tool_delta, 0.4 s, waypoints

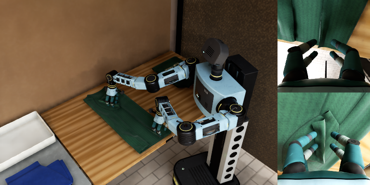R -250 1333 1508, -10 98 -14, -35 -17 -92, 34, tips 19 -25 131, 19 25 131, -19 25 131, -19 -25 131. L 74 1300 1208, -5 100 -4, 66 6 75, 33, tips 19 25 131, 19 -25 131, -19 -25 131, -19 25 131. Base. Camera 1364, -3 64 77, 100 4 0

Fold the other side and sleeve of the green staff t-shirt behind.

R499572509501501500499t500500500i500499500m500499500r500500500 L487491465496498459501t500500500i500500500m500501500r500500500 B500500500
